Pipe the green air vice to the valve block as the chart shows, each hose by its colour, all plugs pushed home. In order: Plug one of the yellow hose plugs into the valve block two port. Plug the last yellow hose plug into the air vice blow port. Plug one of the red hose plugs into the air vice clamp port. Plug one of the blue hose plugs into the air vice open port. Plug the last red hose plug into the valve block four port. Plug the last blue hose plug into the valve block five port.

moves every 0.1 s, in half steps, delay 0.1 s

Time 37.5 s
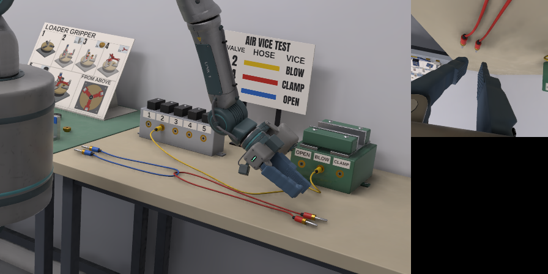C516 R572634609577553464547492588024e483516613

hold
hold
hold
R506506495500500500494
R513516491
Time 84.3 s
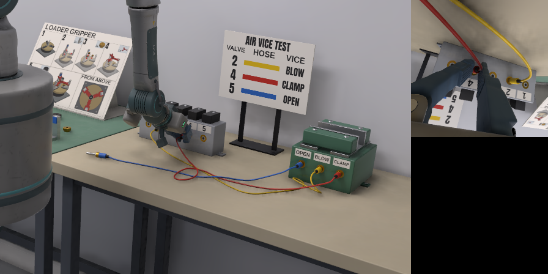C516 R494637714538556573411500546012e455510648

hold
R499494514
R494496506
R493496504
hold
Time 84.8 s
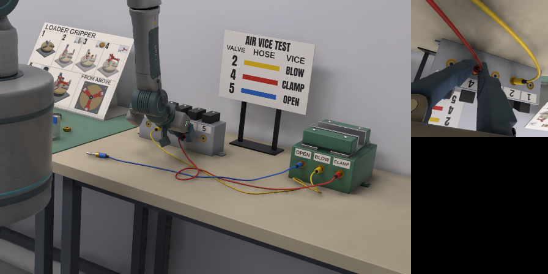C516 R495637716538556574411500546012e455510648

hold
R492492506
R493488508
hold
hold
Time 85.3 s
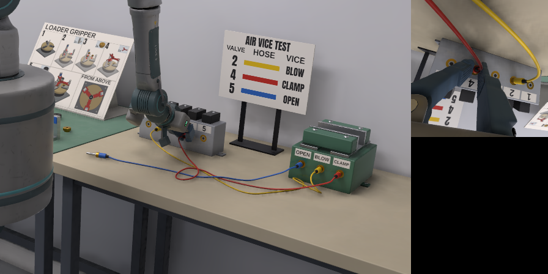C516 R495637716538556574411500546012e455509648

hold
R493490508502498499510
R493490508502498499507
hold
hold
R496496502
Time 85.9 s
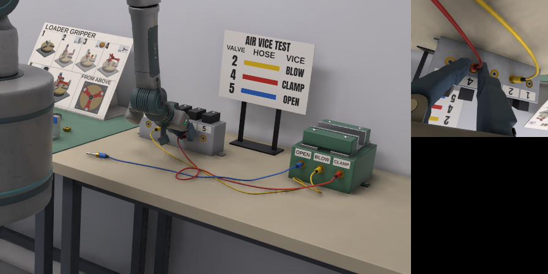C516 R495636717538556574411500546019e454509648

R494500497
R493502495
R493504495
hold
hold
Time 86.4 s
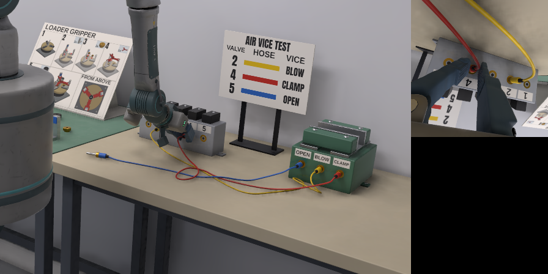C516 R494637716537555574411500545019e454510648

R499496498500500500480
hold
hold
hold
hold
hold
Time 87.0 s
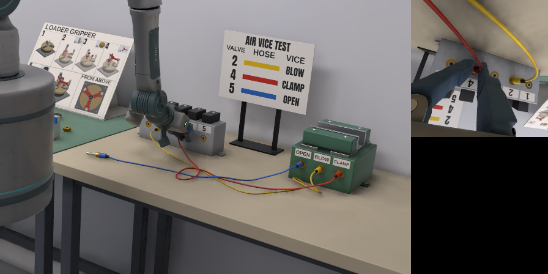C516 R495637716538555574411500546012e455509648

hold
R494494506
R498492513
R501492520
R505490527
R506490528
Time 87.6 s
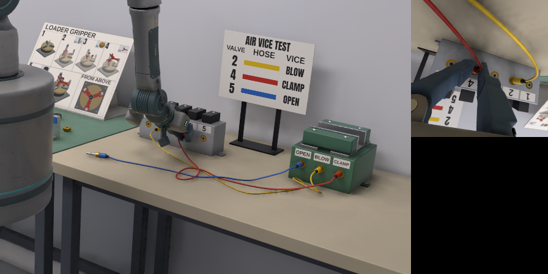C516 R495637716538557573411500546012e454509648

hold
R501492518
R494496510
R493496508
R493496508
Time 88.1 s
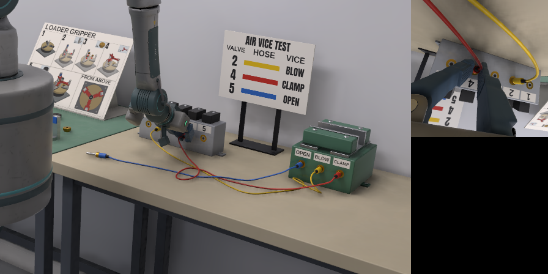C516 R495637716538556573411500546012e455510648

hold
hold
R493492508
R493488508
hold
hold
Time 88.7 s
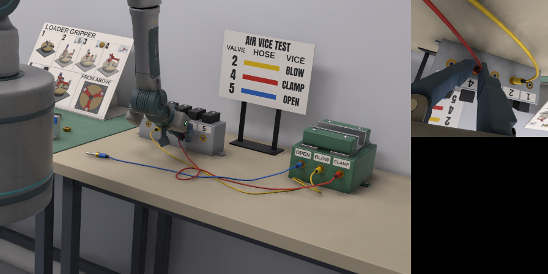C516 R495637716538556573411500546012e454509648

R493488508501498497512
hold
hold
hold
R499496498
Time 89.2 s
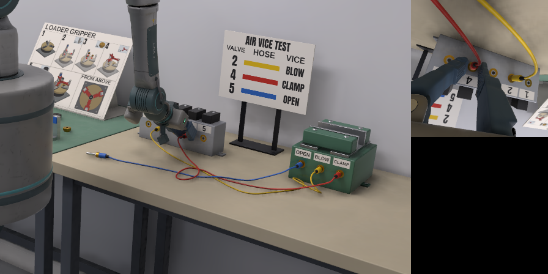C516 R494636717538556574411501546024e454508649

R493482495
R486464489500498500500
R481450485501492502500
R482450482501486502500
R483454479501474502500
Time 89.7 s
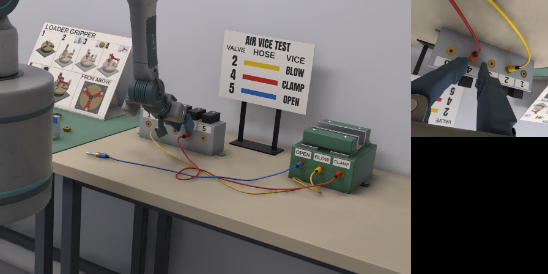C516 R491628714534556576409500541024e454500646

R479462479501466502500
R473468476501460502500
R469476477501458502500
R466482474499458502500
R462488470498460502500
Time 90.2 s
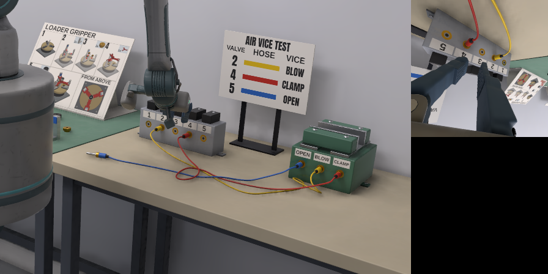C516 R484621709506556583400499509024e461493636

R460490470498460502500
R459492470500458504500
R460492469500458504500
R460492469500458502500
R462492472498460502500
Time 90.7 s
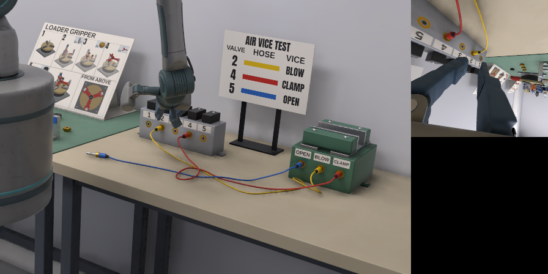C516 R474619701476556579404497473024e466492630

R464492476498466502500
R478496483499478502500
hold
R496498499500498500500
hold
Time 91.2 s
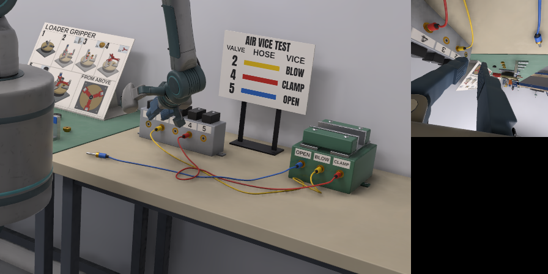C516 R470618698463557573410495458024e468492629

R494498498500498500507
R483502489500488500500
R471508482500476500500
R462512477497468501500
R457512474497464501500
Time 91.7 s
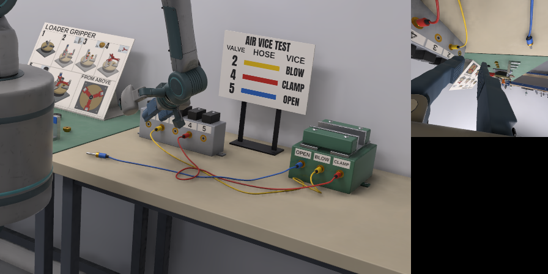C516 R465620695452557567417495445031e468495629

R455512473497462501500
R455514474499464502500
R456514472499464502500
R455512473500462500500
R457514473497462500500
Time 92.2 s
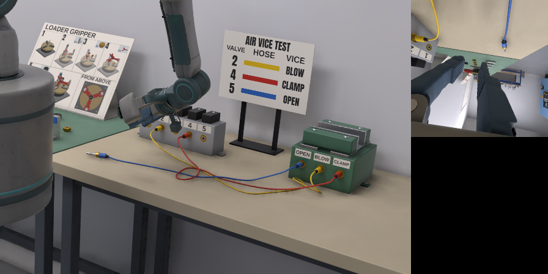C516 R454624688433557547439494421031e468500632

R457516474497462500500
R460518476497464500500
R458520479497464500500
R459524481498462501500
R462526485498464501500
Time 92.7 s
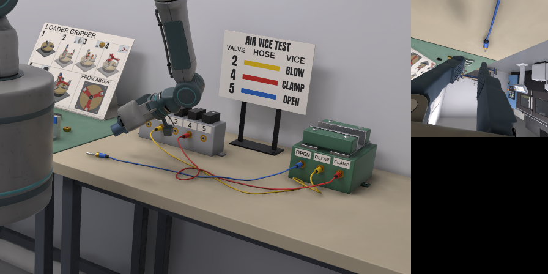C516 R444629682421558521469492405031e464507638

R465528492499472498500
R471524497499480498500
R482514498
R493504498500496500500
hold
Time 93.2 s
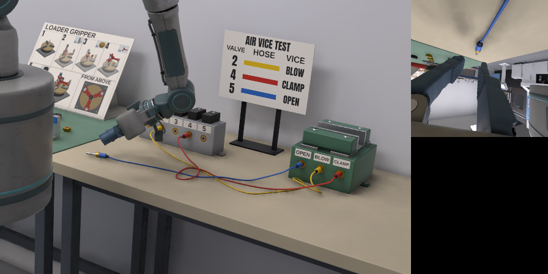C516 R438635681419558508484491402031e461513643

R499498498
R498500499
R493510496
R488520493
R483528492
R484528494
